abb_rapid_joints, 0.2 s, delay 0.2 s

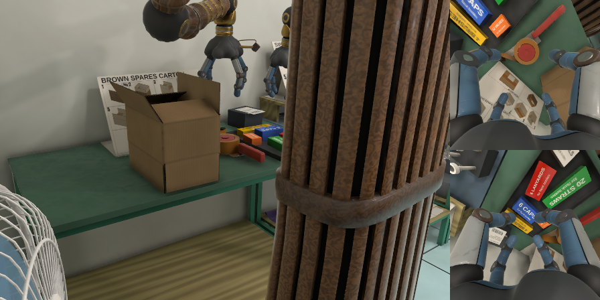R joints 100 21 -91 104 22 -95 -84, 546 -454 998, 14 0 -99, 17 98 2, 60, tips 0 -40 179, 40 0 179, 0 40 179, -40 0 179. L joints -7 33 -53 82 25 -99 59, 570 -184 1041, 4 -3 -100, -100 3 -4, 134, tips 0 77 179, 77 0 179, 0 -77 179, -76 -1 179. Torso joints 664. Base. Camera -514 680 1296, 73 -59 -33, -62 -78 1
T_ROB_R: MoveAbsJ [99.8,21.3,-90.5,104.1,22.3,-94.7,-83.9], vmax, fine, tool0;
T_ROB_R: g_MoveTo 60.3;
T_ROB_R: Set_thumb [0.0,-39.9,178.7];
T_ROB_R: Set_index [39.8,0.3,178.6];
T_ROB_R: Set_middle [0.2,40.1,179.2];
T_ROB_R: Set_ring [-39.5,0.0,178.8];
T_ROB_L: MoveAbsJ [-6.8,32.9,-53.3,81.6,25.0,-98.8,58.9], vmax, fine, tool0;
T_ROB_L: g_MoveTo 134.0;
T_ROB_L: Set_thumb [0.0,76.7,178.7];
T_ROB_L: Set_index [76.6,-0.3,179.0];
T_ROB_L: Set_middle [-0.3,-77.0,179.0];
T_ROB_L: Set_ring [-76.2,-0.6,178.7];
Set_torso [663.8];
Set_base [0.0,0.0,0.0];

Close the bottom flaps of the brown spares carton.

T_ROB_R: MoveAbsJ [99.8,21.2,-90.6,104.2,22.3,-94.8,-83.9], vmax, fine, tool0;
T_ROB_R: g_MoveTo 60.6;
T_ROB_R: Set_index [39.7,0.2,178.7];
T_ROB_R: Set_middle [0.2,40.2,179.2];
T_ROB_R: Set_ring [-39.6,-0.1,178.7];
T_ROB_L: MoveAbsJ [-7.1,32.9,-52.6,82.3,24.8,-99.9,60.8], vmax, fine, tool0;
T_ROB_L: g_MoveTo 133.6;
T_ROB_L: Set_thumb [0.0,76.2,178.9];
T_ROB_L: Set_index [76.9,-0.3,179.0];
T_ROB_L: Set_middle [-0.3,-76.6,179.0];
T_ROB_L: Set_ring [-76.5,-0.6,178.7];
Set_base [0.0,0.1,0.0];
